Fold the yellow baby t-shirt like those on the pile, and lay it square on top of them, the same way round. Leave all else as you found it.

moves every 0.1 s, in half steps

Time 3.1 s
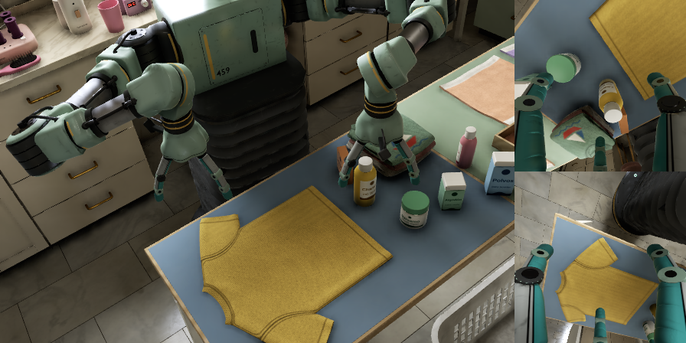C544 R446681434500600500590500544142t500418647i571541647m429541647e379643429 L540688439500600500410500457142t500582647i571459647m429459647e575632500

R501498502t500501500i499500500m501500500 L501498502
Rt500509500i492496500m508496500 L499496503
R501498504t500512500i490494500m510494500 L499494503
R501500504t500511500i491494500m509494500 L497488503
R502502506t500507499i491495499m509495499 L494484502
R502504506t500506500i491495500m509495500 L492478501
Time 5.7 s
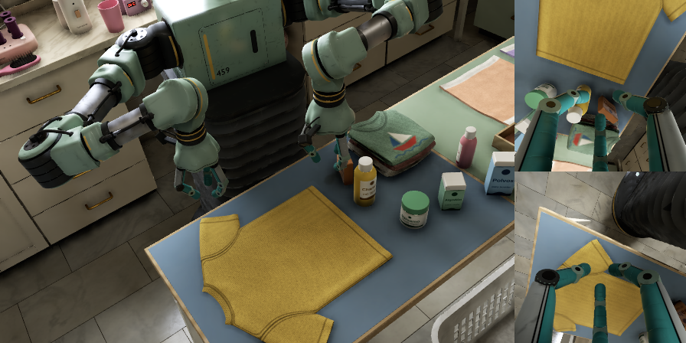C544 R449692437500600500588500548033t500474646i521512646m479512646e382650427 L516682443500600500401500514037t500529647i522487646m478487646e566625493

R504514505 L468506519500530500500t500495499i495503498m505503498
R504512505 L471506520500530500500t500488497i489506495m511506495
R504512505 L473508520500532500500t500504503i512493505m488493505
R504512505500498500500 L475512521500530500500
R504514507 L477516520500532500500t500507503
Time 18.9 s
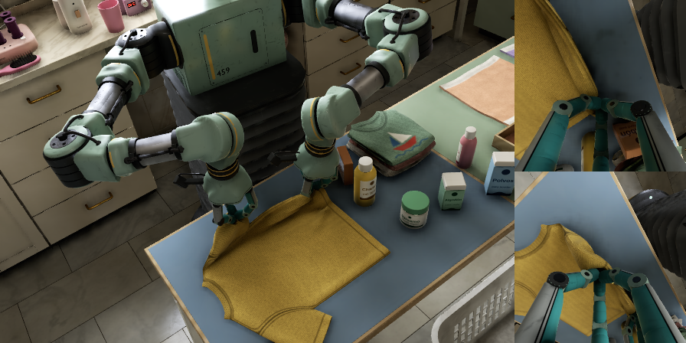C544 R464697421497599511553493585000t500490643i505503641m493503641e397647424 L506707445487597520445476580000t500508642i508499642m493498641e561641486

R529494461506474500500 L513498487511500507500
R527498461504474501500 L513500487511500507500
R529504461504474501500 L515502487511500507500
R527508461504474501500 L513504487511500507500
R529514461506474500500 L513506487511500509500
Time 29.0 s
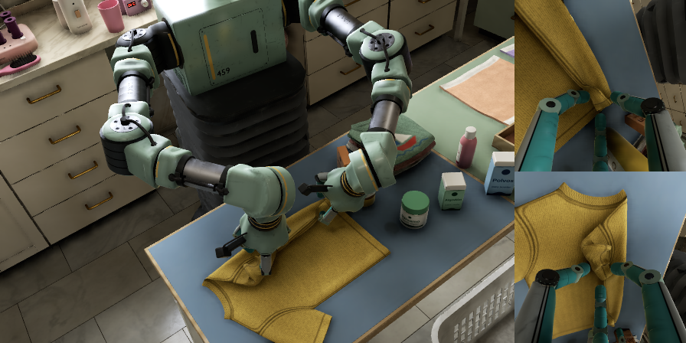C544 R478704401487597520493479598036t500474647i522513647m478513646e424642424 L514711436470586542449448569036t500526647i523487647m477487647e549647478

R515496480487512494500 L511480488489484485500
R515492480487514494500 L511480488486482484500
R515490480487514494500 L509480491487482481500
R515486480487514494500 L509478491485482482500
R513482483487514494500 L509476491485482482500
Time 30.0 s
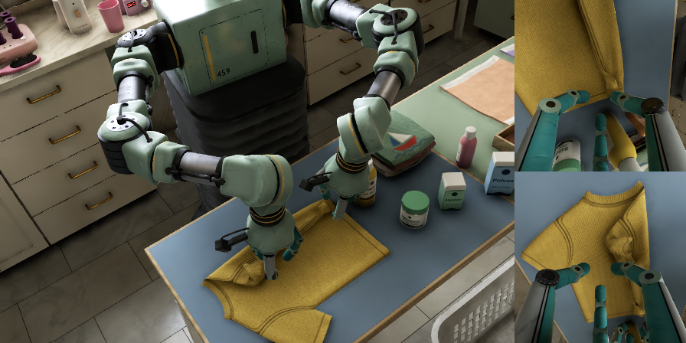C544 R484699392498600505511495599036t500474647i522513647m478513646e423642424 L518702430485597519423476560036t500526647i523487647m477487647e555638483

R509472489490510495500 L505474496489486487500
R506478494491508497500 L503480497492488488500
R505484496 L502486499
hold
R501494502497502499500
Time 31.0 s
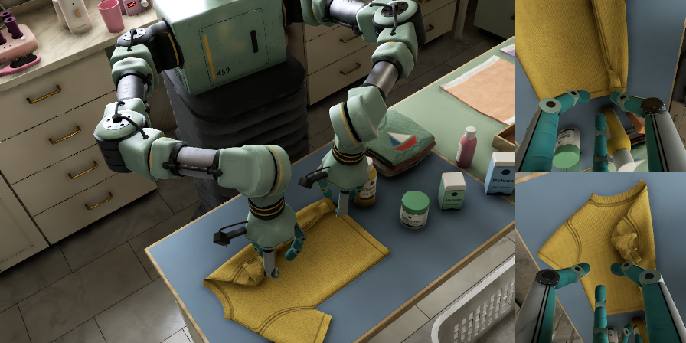C544 R485695390500600500516500599036t500474647i522513647m478513646e422641424 L519699429490598514418484555036t500526647i523487647m477487647e556634484

R487498517 L482498508
R482498523503498501500 L476498510500498500500
R476500529503498501500 L468500511499488498500
R473500534503498503500 L465500514501474496500
R470504537505498503500 L464502518502462493500e494516494
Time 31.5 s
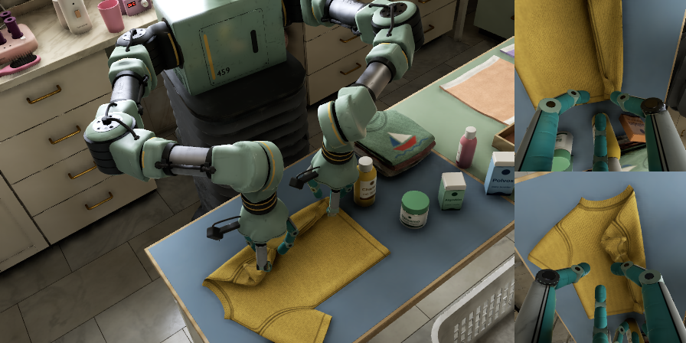C544 R481696395499600502515499599036t500474647i522513647m478513646e418641423 L514700430490599514414485549036t500526647i523487647m477487647e555634483

R470506537506498504500 L465502522502456493500
R468506538 L471504527502452493500
R468508536506498504500 L478504528502452493500
R468508536 L482504534503450495500
R468510536506498504500 L483506537504450494500
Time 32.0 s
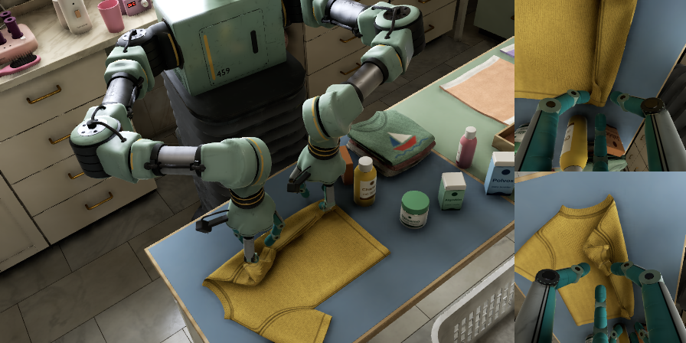C544 R475698402497600505514496599036t500474647i522513647m478513646e411642423 L508701435491599512402489518036t500526647i523487647m477487647e556637484

R468510538505498503500 L482506542504450494500
R468510538506498504500 L482508542504452492500
R467512539505498503500 L484510541504452492500
R467514539506498504500 L486510540502452493500
R466518537505498503500 L487512538502450493500
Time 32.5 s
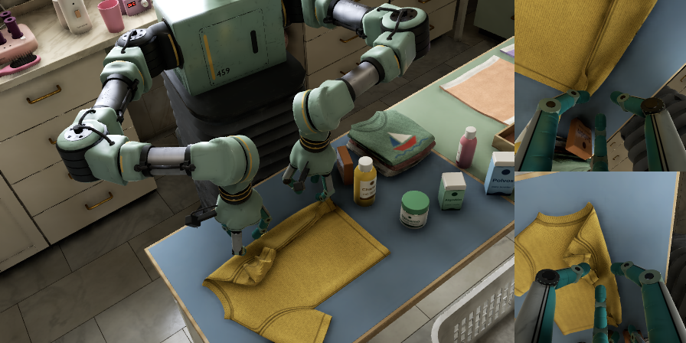C544 R468701409494600508513493599036t500474647i522513647m478513646e404644423 L505703443491599512402493484036t500526647i523487647m477487647e559639485

R471520533505498503500 L488514534502452493500
R475524527505498503500 L493518530504454494500
R484528520506498504500 L496522525503460495500
R488532515506498504500 L501526523503472497500
R493536511 L503530520501486497500
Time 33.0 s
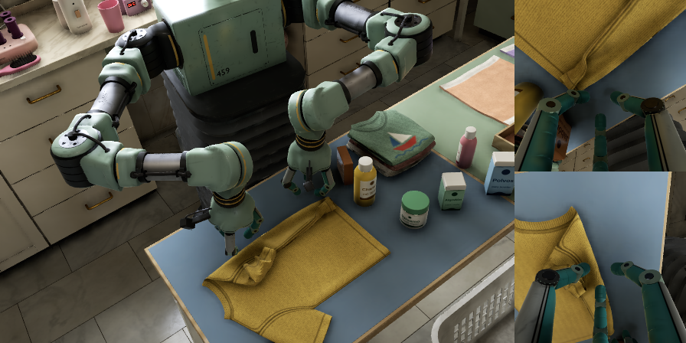C544 R463707413492599512512489599036t500474647i522513647m478513646e400647423 L503708448492599511410497457036t500526647i523487647m477487647e562643486

R494536508505500503500 L504530518
R496536508 L505528515
R497528505503500501500 L504522513
R501522504 L505516509
R503512501501498502500 L504508505
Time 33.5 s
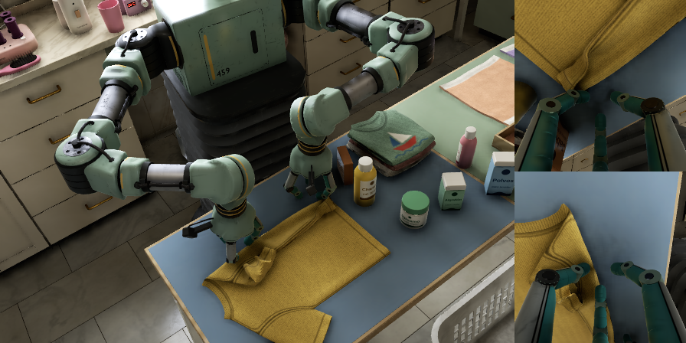C544 R463713414491599514512487598036t500474647i522513647m478513646e400652423 L504713450492599512410498457036t500526647i523487647m477487647e563647487

R506504498 L504504501
R511500494 L505500496
R514498491500500500500 L508498493
R520498489 L509498491
R523496486 L511498488
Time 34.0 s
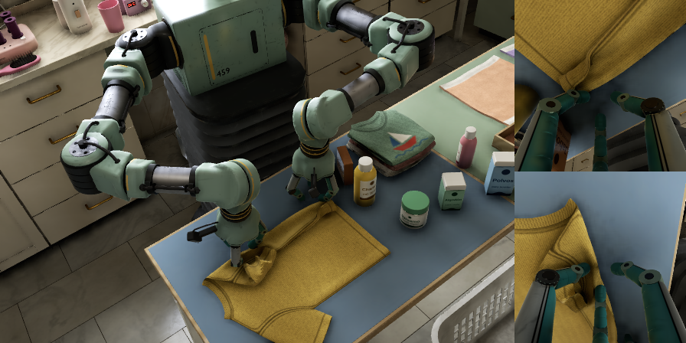C544 R465714412490598514511487598036t500474647i522513647m478513646e402652423 L506713448492599512410498457036t500526647i523487647m477487647e563647487

R526496483 L510498486
R525496481 L512498485
R525498481 L512498485
R527498480 L512498485
R527498480 L512498485
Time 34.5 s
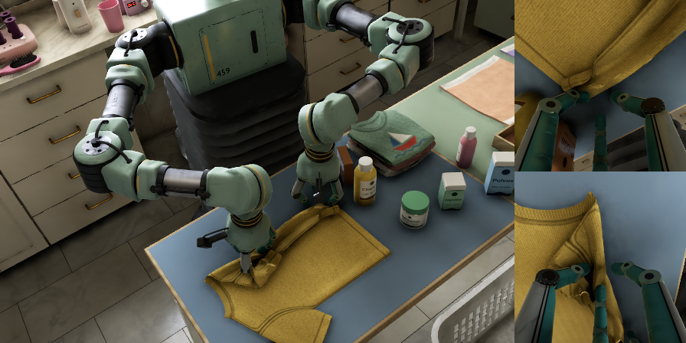C544 R470714408490598514511487598036t500474647i522513647m478513646e409651423 L508714445492599512410498457036t500526647i523487647m477487647e563647487

R527496480 L514498485
R527496480 L514498485
R528496482 L514498485
R528498482 L511498484
R526498483 L511498484
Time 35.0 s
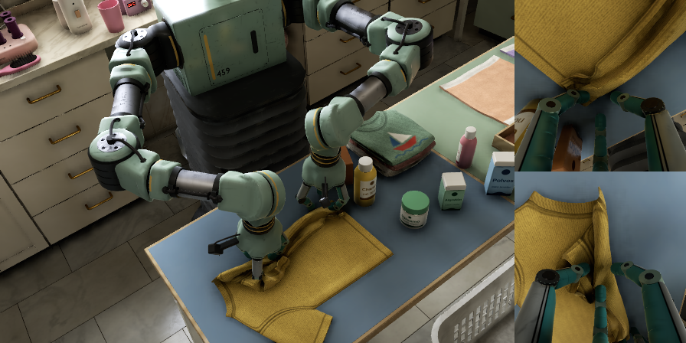C544 R476714404490598514511487598036t500474647i522513647m478513646e416651423 L511714441492599512410498457036t500526647i523487647m477487647e562647487

R525498481 L511498484
R525496481 L512498485
R527496480 L512498485
R527496480 L514498485
R527498480 L514498485
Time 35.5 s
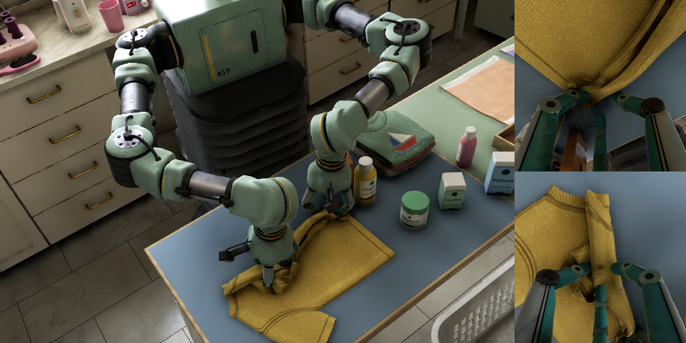C544 R481714399490598514511487598036t500474647i522513647m478513646e423650423 L513714438492599512410498457036t500526647i523487647m477487647e561646486

R528498482 L514498485
R526498483 L512498485
R524496484m499499500 L510498486
R522496484 L509498489
R518496485 L507498489
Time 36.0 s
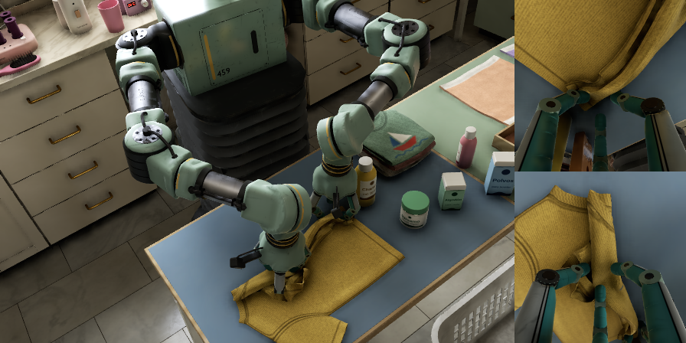C544 R486714395490598515511487598036t500474647i522513647m478513646e432650425 L515714434492599512410498457036t500526647i523487647m477487647e560646485

R516498490 L506498492
R510498492 L504498494
hold
hold
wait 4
L501498502
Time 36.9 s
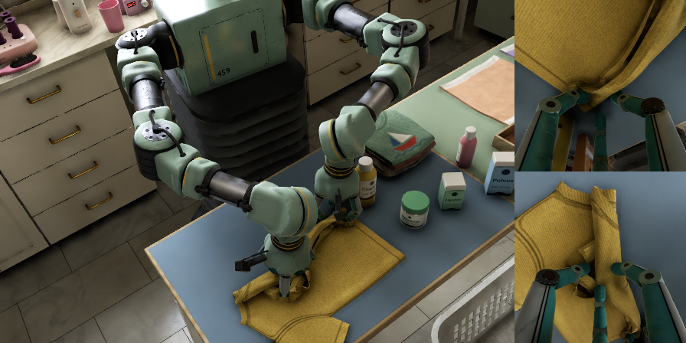C544 R488714394490598514511487599036t500474647i522513647m478513646e436650426 L516714433492599511410498457036t500526647i523487647m477487647e560646485

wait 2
R499488504 L499494503
R499478504 L499488503
R497460505 L498478501
R496448508 L497470503
R495440510 L497464503
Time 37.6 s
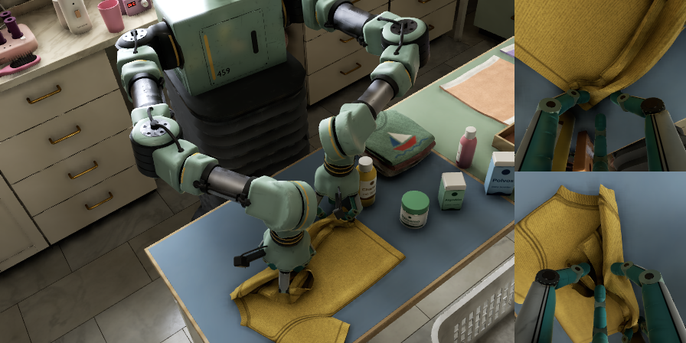C544 R488709394490599514511487599036t500474647i522513647m477512646e435647426 L516712433492599511410498457036t500526647i523487647m477487647e559644485

R492436513m500501500 L495460504
R482436521500504500500 L496458506
R470438529497510499500 L494458506497502499500
R456442540495520497500 L494456508496506499500e501484502
R446446548493526498500 L494456508495508497500
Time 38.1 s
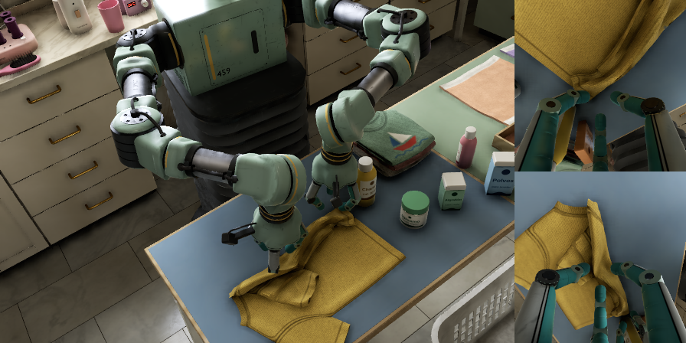C544 R484697397491599513516488598036t500474647i522513647m478513646e427639424 L515704433493599510409498458036t500526647i523487647m477487647e559639485

R438450554493530498500 L493458511495508497500
R434454556493530498500e408496495 L492460513494508496500
R434460556493532498500 L491458516494508496500
R437466557493532498500 L489458518494508496500
R441472556493532498500 L487460519495508497500
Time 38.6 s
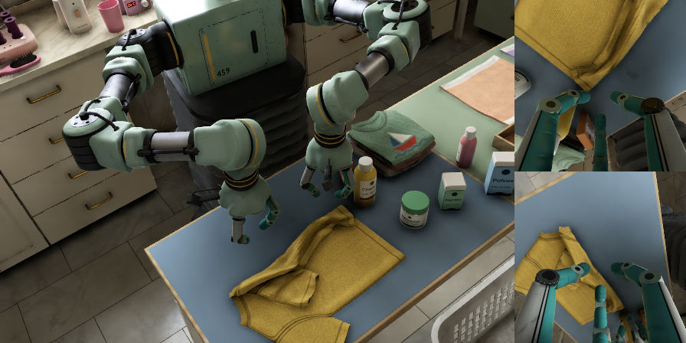C544 R472689408496600509536493593036t500474647i522513647m478513646e407638423 L514696436496600507407499463036t500526647i523487647m477487647e560635487

R443474555493532498500 L488460521493508498500
R443476555493532498500 L489462523493508498500
R443478555493532498500 L488462527493508498500
R441480558493530498500 L487462530495508497500
R443482557493530498500 L485464530495508497500
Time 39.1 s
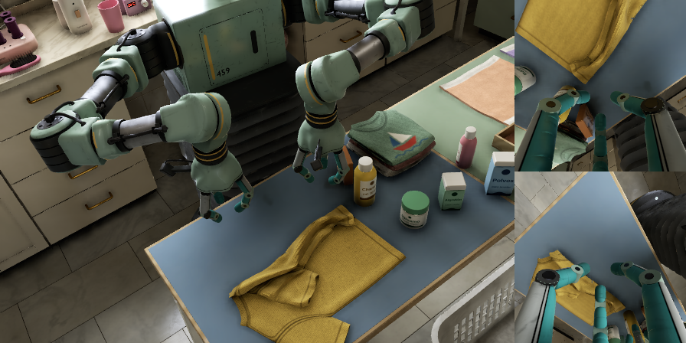C544 R460685418499600504556497583036t500474647i522513647m478513646e392639425 L511689440498600503405499468036t500526647i523487647m477487647e561629489

R446486554493528498500 L486466528495508497500
R453490547496524499500 L487472525497506497500
R463494540496520499500 L491478522497506497500
R472496530498514501500 L493482517
hold
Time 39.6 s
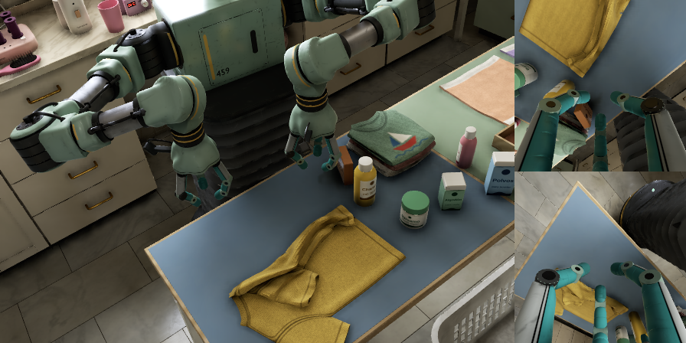C544 R451683427500600500569500573036t500474647i522513647m478513646e382640428 L508684444500600500404500473036t500526647i523487647m477487647e561625490

R493496511500504500500
hold
hold
hold
R506498500 L502498499
R515498493 L503500497497502499500
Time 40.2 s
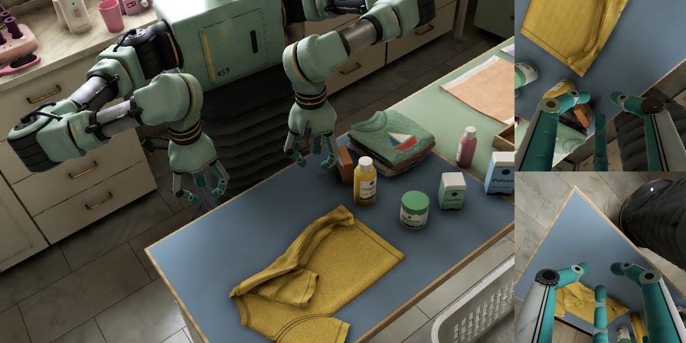C544 R450683428500600500570500572036t500474647i522513647m478513646e381640428 L508683444500600500404500473036t500526647i523487647m477487647e561625490

R525498485499500498500 L503504491497504499500
R535498480499502496500 L506506485497506499500
R545500472 L506510479497508497500
R552502468498502494500 L509510476495508497500
R558504464498502494500 L508514474494510496500
